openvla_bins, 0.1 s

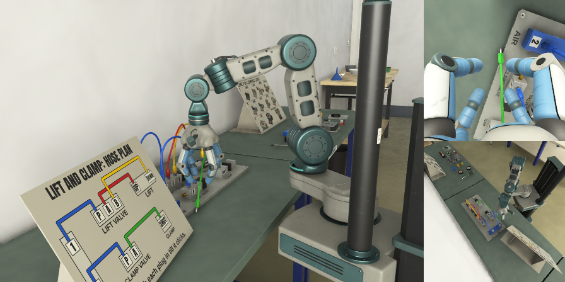R -31 100 1198, 4 95 30, -55 -23 80, 56, tips 0 -38 157, 38 0 157, 0 38 158, -37 0 158. Base. Camera 521, -3 -97 -26

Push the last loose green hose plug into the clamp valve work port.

127 135 130 127 122 133 81 128 131 128 124 128 128 128 123 128 132 128 128 128 128 128
